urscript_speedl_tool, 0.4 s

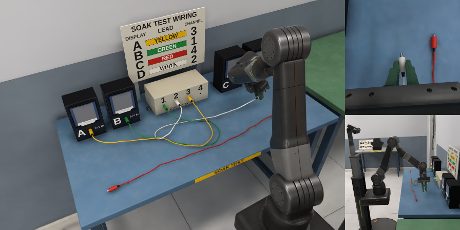R 351 814 1066, 35 91 23, 56 0 -83, 12. Base. Camera 881, -3 65 76, 100 5 0

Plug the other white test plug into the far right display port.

speedl(in_tool([0.085, -0.020, 0.011, 0.29, 0.01, -0.64]), a=5)
rq_move(255)
set_base([0.000, 0.000, 0.000])
